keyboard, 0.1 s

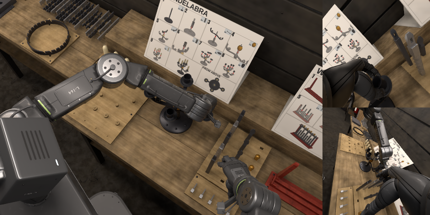R 190 866 219, 0 100 0, -18 0 98, 81, tips 13 -10 103, 18 89 104, 3 89 105, -11 90 102, -24 88 86. L 183 1038 520, -1 100 0, -53 -1 -85, 26, tips 13 -18 104, 20 -56 105, 5 -57 105, -9 -34 55, -18 -33 50. Base. Camera 1190, 1 89 46, 100 -1 0

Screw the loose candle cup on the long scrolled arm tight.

L> s1 x18 thumb 2 -12 -5 index -1 5 -1 middle 0 5 -2 ring 0 0 -1 little 0 0 -1
